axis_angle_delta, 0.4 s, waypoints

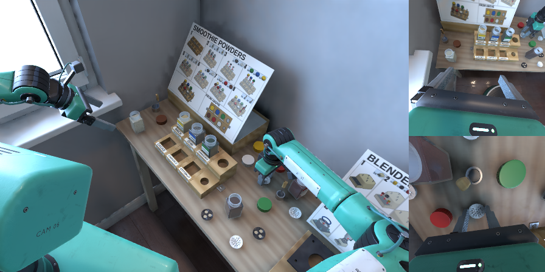R 625 -256 818, 0 0 -100, -87 49 0, 39. L 490 261 1067, 50 -37 -79, -60 -80 0, 110. Base. Camera 64 -219 1624, 62 22 -75, 36 -93 2

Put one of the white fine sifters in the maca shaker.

right position: 0.0 -0.1 1.7; rotation: 0.40 -0.91 -0.04 0.1; gripper: 3.6
left position: 0.0 0.0 0.0
